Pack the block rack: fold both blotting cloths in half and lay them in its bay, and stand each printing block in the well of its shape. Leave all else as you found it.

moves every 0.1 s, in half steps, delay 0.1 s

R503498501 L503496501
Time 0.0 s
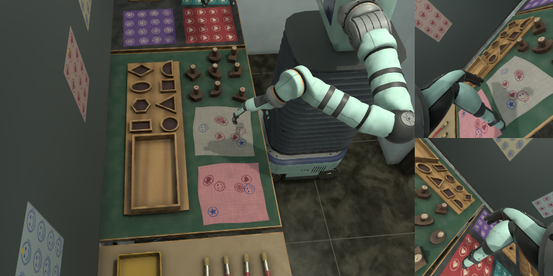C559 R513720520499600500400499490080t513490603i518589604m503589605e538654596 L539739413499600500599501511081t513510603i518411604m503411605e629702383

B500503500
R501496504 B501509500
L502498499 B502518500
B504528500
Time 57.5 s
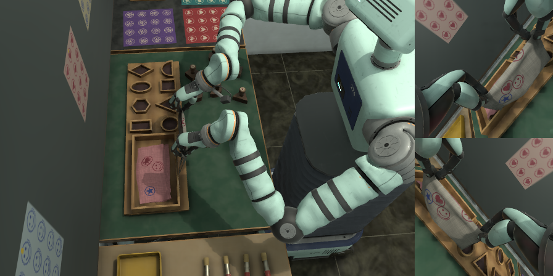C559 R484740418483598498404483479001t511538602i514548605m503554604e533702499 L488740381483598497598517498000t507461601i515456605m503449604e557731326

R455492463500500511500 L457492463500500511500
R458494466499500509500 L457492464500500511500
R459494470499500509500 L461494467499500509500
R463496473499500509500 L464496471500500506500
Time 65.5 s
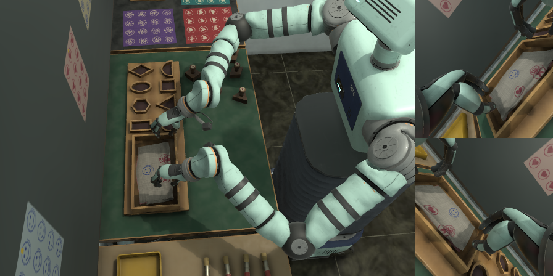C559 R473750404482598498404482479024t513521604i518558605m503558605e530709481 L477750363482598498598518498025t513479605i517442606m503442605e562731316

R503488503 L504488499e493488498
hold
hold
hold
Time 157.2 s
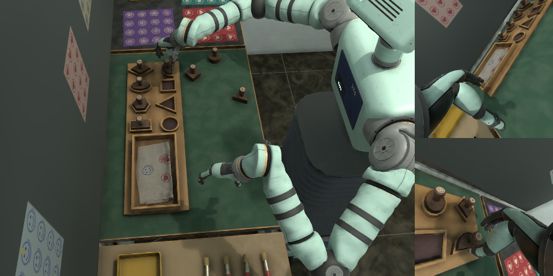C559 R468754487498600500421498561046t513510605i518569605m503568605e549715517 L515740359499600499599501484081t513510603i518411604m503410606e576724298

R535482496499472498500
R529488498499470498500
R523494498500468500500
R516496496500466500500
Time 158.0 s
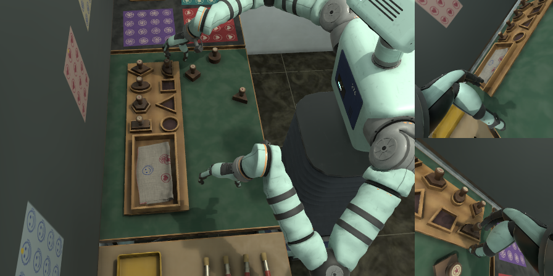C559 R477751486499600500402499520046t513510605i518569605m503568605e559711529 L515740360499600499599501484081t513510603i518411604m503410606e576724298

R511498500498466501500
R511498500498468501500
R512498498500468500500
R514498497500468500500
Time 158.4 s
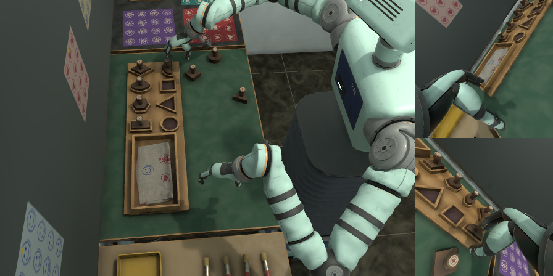C559 R479751486498600499400498495046t513510605i518569605m503568605e563710532 L515740360499600499599501484081t513510603i518411604m503410606e576724298

R512498498500466500500
R511498496500466500500
R512500498500468500500
R513500500500468500500
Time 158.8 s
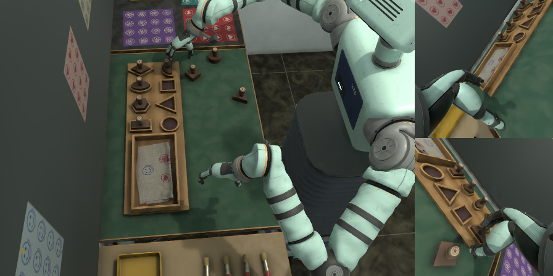C559 R482752485499600500405499469046t513510605i518569605m503568605e566709534 L515740360499600499599501484081t513510603i518411604m503410606e576724298

R515500499499468498500
R518500496499470498500
R524504496500474500500
R531510497500478500500
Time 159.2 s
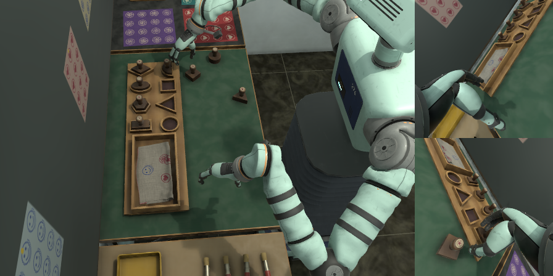C559 R485752485499600499415499447046t513510605i518569605m503568605e567708535 L515740360499600499599501484081t513510603i518411604m503410606e576724298

R531514497500482500500
R528518496500488500500
R520520497
R510520498500498500500
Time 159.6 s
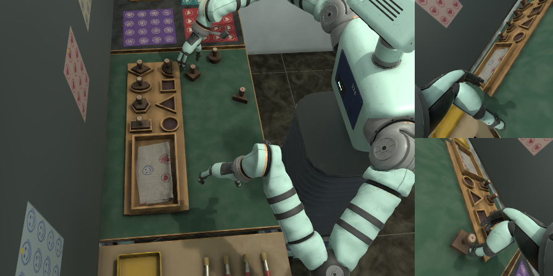C559 R491756484499600499423499436046t513510605i518569605m503568605e571709537 L515740360499600499599501484081t513510603i518411604m503410606e576724298

R506520498
R502516499
R500510500
hold
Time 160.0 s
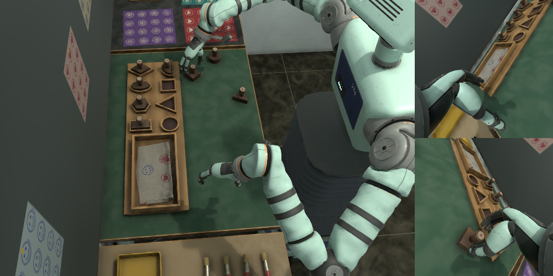C559 R492761484499600499424499435046t513510605i518569605m503568605e572711537 L515740360499600499599501484081t513510603i518411604m503410606e576724298

hold
R502498499
hold
hold
Rt500504500i500497500m500497500
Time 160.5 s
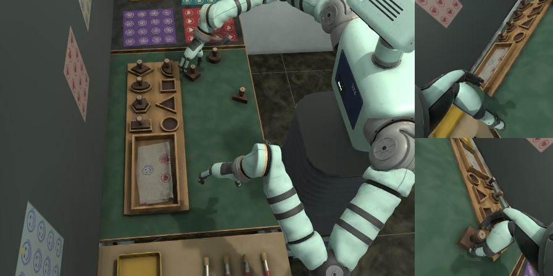C559 R492762484499600499424499435046t513510605i518569605m503568605e572712536 L515740360499600499599501484081t513510603i518411604m503410606e576724298

Rt500506500i500495500m500495500
Rm500495500
Rt500505500i500495500m500495500
Rt500504500i500495500m500495500
Rt499504500i500495500m500495500
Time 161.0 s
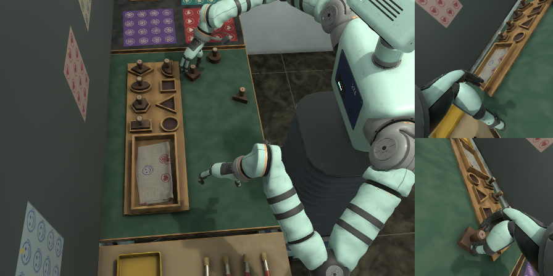C559 R492762484499600499424499435034t513516605i518563605m503562605e572712536 L515740360499600499599501484081t513510603i518411604m503410606e576724298

Rt499504500i500495500m500495500
Rt500504500i500495500m500495500
Rt500505500i500495500m500495500
Rt500505500i500495500m500495500
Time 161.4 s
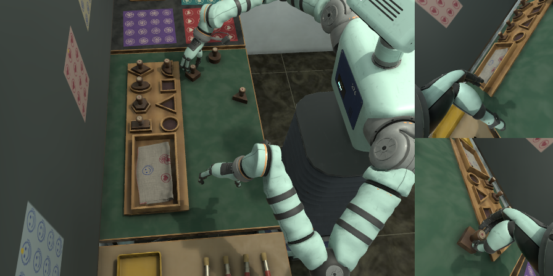C559 R492762484499600499424499435024t513520605i518557605m503556605e572712536 L515740360499600499599501484081t513510603i518411604m503410606e576724298

Rt500505500i500495500m500495500
Rt500500499i500497500m500495500
Ri499500500m500495500
Rt500506499i500497499m500499499
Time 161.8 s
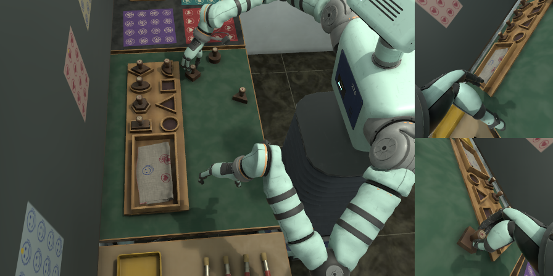C559 R492762484499600499424499435018t513522605i518554606m503551606e572712536 L515740360499600499599501484081t513510603i518411604m503410606e576724298

Rt501515497i499493498m500498499
Rt501518496i500490497m500498498
Rt501516496m500496498
Ri499489497m501495498
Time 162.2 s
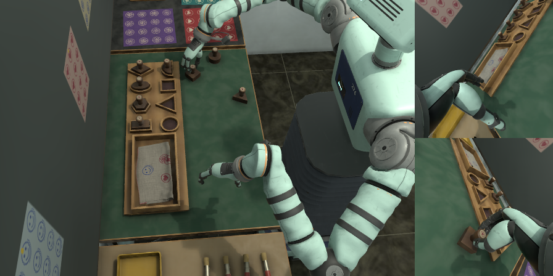C559 R492762484499600499424499435015t512524605i518554606m503552605e572712536 L515740360499600499599501484081t513510603i518411604m503410606e576724298

hold
hold
R501488497t502516495i500489496
R501478496500502500500
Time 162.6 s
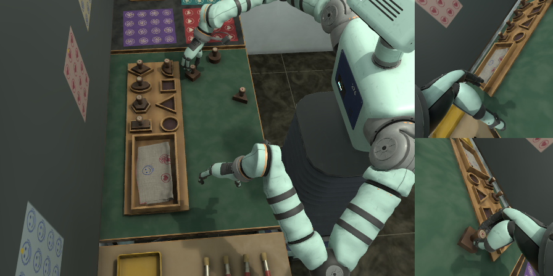C559 R492762484499600499424499435015t512524605i517553606m504551605e572712536 L515740360499600499599501484081t513510603i518411604m503410606e576724298

R495468491500504500500i500488496
R488462490500508500500t503517495
R479464484500512500500m500494497
R473468478500516500500t503518494
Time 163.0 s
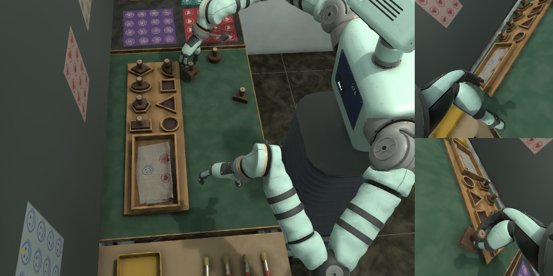C559 R490755482499600499421499439015t512524605i519553606m504551605e570709536 L515740360499600499599501484081t513510603i518411604m503410606e576724298

R473476478500522500500i498488495
R478484480501526502500
R484490485501528502500t503519494i498487496
R487494488500528500500i499487496
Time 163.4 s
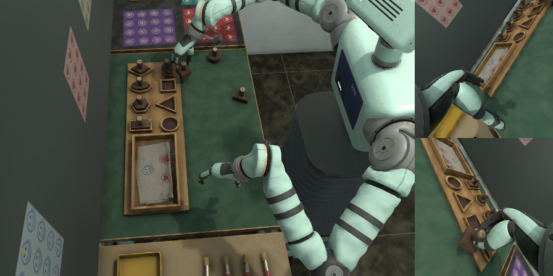C559 R484751478499600500411499454015t513524605i518553605m504551605e564709533 L515741360499600499599501484081t513510603i518411604m503410606e576724298

R488496490501530502500i499486495
R488496490501530502500t502519493
R487496488498530501500
R487496488498530501500
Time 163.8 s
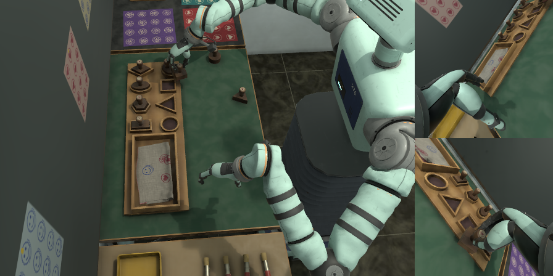C559 R480751475499600500403499475015t513524605i517553605m503551605e560710530 L515740360499600499599501484081t513510603i518411604m503410606e576724298

R486498486501528502500
R482498485503526501500
R477498483500522500500
R474500480500518500500
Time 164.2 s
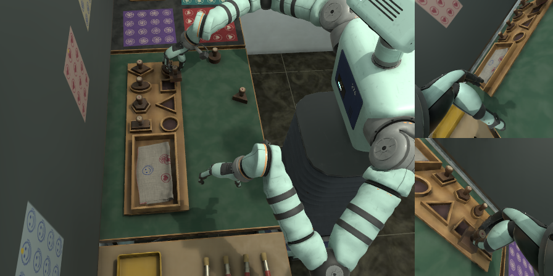C559 R476752472499600500400499496015t513524604i517553605m503551605e555712525 L515740360499600499599501484081t513510603i518411604m503410606e576724298

R475504479501512502500
R481508482501508502500
R488508490
R495508493
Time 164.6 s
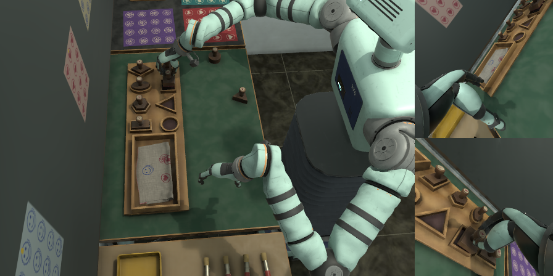C559 R470754468499600500400499505015t513524604i517553605m503551605e550715519 L515741359499600499599501484081t513510603i518411604m503410606e576724298

R501504497
R502502499
hold
Rt501519494i500486495m500495498
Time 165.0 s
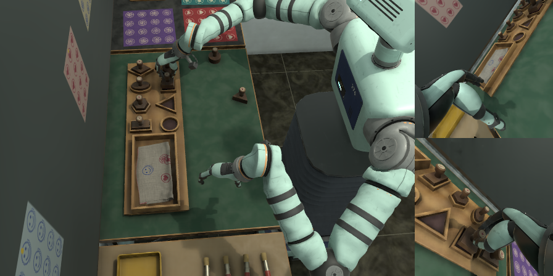C559 R470755468498600500400498505015t513524604i517553605m503551605e549716517 L515740359499600499599501484081t513510603i518411604m503410606e576724298

hold
hold
hold
hold
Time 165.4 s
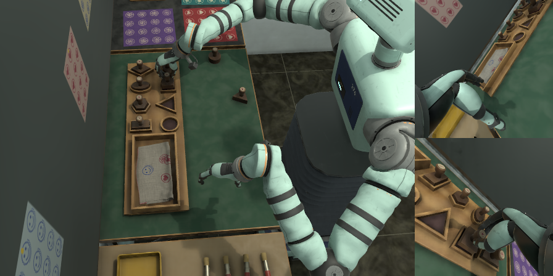C559 R470755468498600500400498505015t513524604i518553605m503551605e549716517 L515740359499600499599501484081t513510603i518411604m503410606e576724298

R503498501
hold
R503500501
R503502501
R502502499
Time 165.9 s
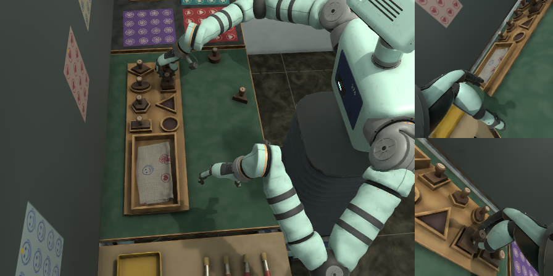C559 R470756468498600500400498505015t513524604i518553605m503551605e550716517 L515740359499600499599501484081t513510603i518411604m503410606e576724298

R502502499
R502504499
R503504501
R503504501
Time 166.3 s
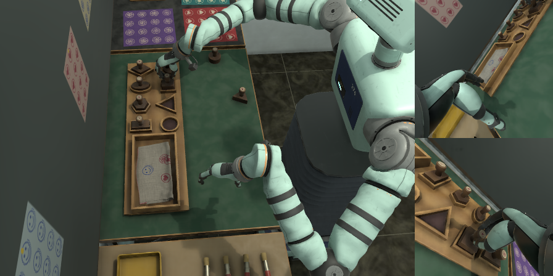C559 R470757468498600500400498505015t513524604i518553605m503551605e550717517 L515740359499600499599501484081t513510603i518411604m503410606e576724298

R503504501
R502502499
R502502499
R502502499
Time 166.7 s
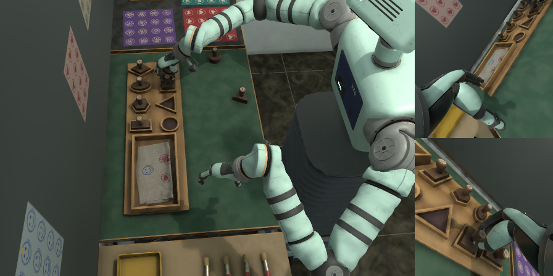C559 R470759468498600500400498505015t512524604i518553605m503551605e550718517 L515740359499600499599501484081t513510603i518411604m503410606e576724298

hold
R502496499
hold
hold
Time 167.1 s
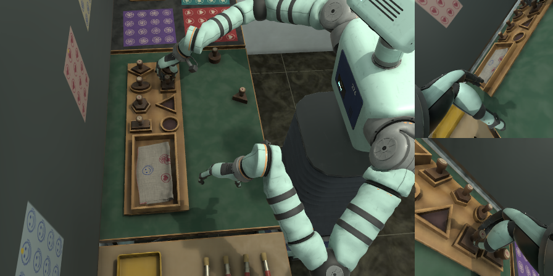C559 R470759468498600500400498505015t512524604i518553605m503551605e550718517 L515741359499600499599501484081t513510603i518411604m503410606e576724298

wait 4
Rt501509498i500494498m500498499
R502498499t500499500i500501500m500501500
hold
R504500501t500499500i500502500m500502500
Rt500498500i500502500m500502500
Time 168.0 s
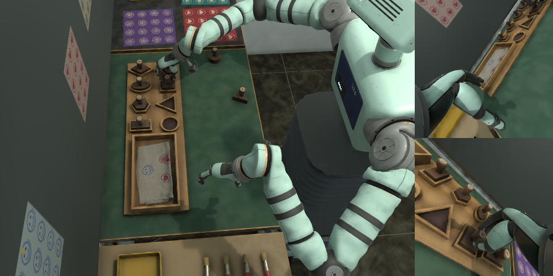C559 R470759468498600500400498505018t512522605i518555606m503552605e550718517 L515740359499600499599501484081t513510603i518411604m503410606e576724298

R502498499t500497500i500503500m500503500
Rt500492500i500509500m500511500
Rt501488500i500513500m500515500
Rt501490500i500510500
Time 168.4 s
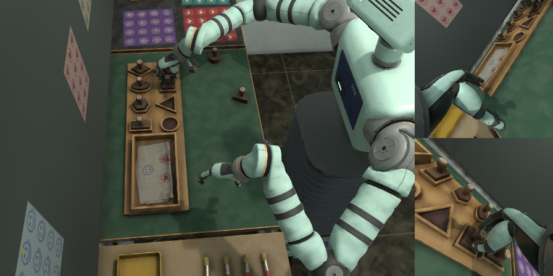C559 R470759468498600500400498505029t512518605i518561606m503559605e550718517 L515740359499600499599501484081t513510603i518411604m503410606e576724298

hold
Rt500498500m501502500
hold
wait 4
R502490499
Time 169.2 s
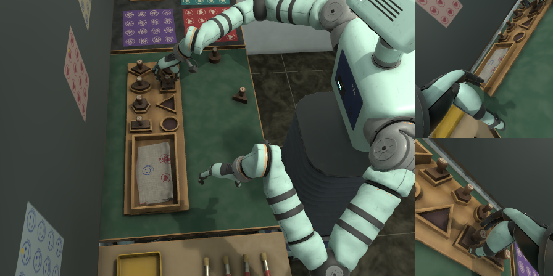C559 R470759468498600500400498505046t513510605i518568606m504569605e550718517 L515740359499600499599501484081t513510603i518411604m503410606e576724298

R502482499
R506474500
R509468501500496500500
R518468498500490500500
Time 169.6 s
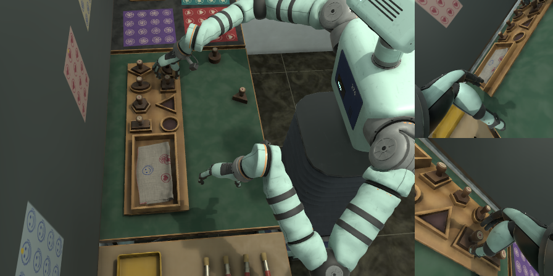C559 R470756468498600500400498504046t513510605i518568606m504569605e550717518 L515741359499600499599501484081t513510603i518411604m503410606e576724298

R534470494500482500500
R547478494499476498500
R553486494499472498500
R559492493500468500500
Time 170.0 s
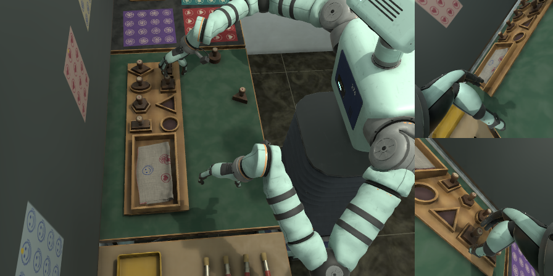C559 R478751467498600500401498489046t513510605i518568606m504569605e553714522 L515740359499600499599501484081t513510603i518411604m503410606e576724298

R562496490500468500500
R562500490499468498500
R563500492499466498500
R563500492499466498500
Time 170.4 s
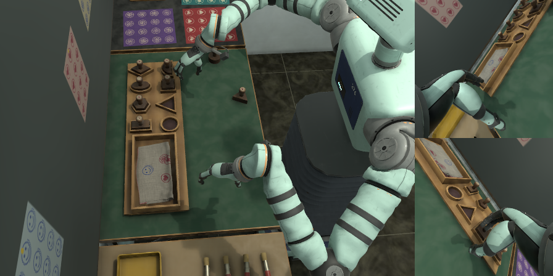C559 R491750465498600500406498465046t513510605i518568606m504569605e560711530 L515740359499600499599501484081t513510603i518411604m503410606e576724298

R560502491499468498500
R560502491499468498500
R560502489499466498500
R560502489499466498500
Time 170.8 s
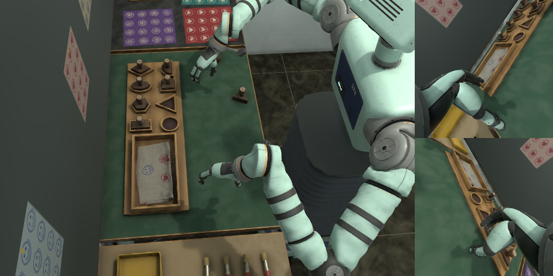C559 R505751463499600499418498443046t513510605i518568606m504569605e568708535 L515740360499600499599501484081t513510603i518411604m503410606e576724298

R560500491499468498500
R561498493500468500500
R563498492500468500500
R561500493501468497500
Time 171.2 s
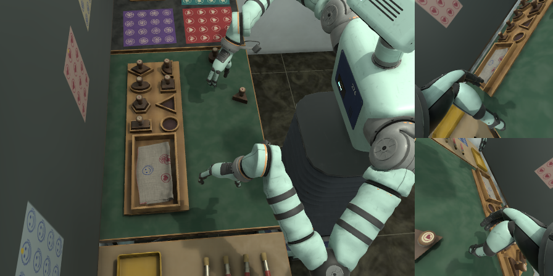C559 R518752461498600499434498425046t513510605i518568606m504569605e574704539 L515740360499600499599501484081t513510603i518411604m503410606e576724298

R559502492501470497500
R556506490499474498500
R552512492499478498500
R543518495499484498500
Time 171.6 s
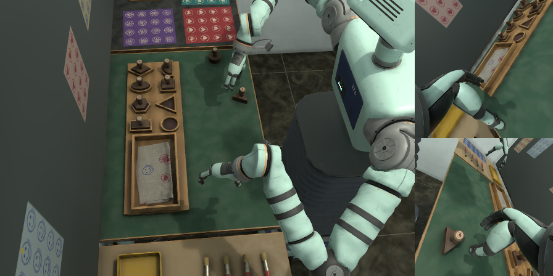C559 R530753459499600499452499412046t513510605i518568606m504569605e578701542 L515740360499600499599501484081t513510603i518411604m503410606e576724298

R533520497500490500500
R523522498500494500500
R513522500e508524497
R506518500
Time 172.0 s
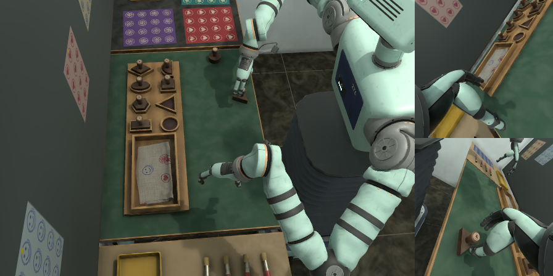C559 R537758459500600499458499409046t513510605i518568606m504569605e581702543 L515740360499600499599501484081t513510603i518411604m503410606e576724298

R504514499
R502510499
R503504501
R502500499
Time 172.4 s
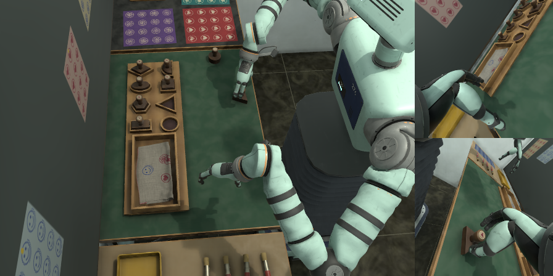C559 R537762459500600499458499409046t513510605i518568606m504569605e582706542 L515740360499600499599501484081t513510603i518411604m503410606e576724298

R502498499
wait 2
Rt500504500i500497500m500497500
Rt500505500i500495500m500495500
Rt500505500
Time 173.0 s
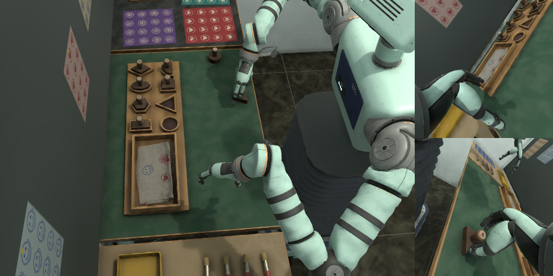C559 R537762459500600499458499409045t513510605i518568606m504568605e582706542 L515740360499600499599501484081t513510603i518411604m503410606e576724298

Rt500505500i500494500m500495500
Rt500505500i500494500m500495500
Ri500494500m500495500
Rt500505500i500494500m500495500
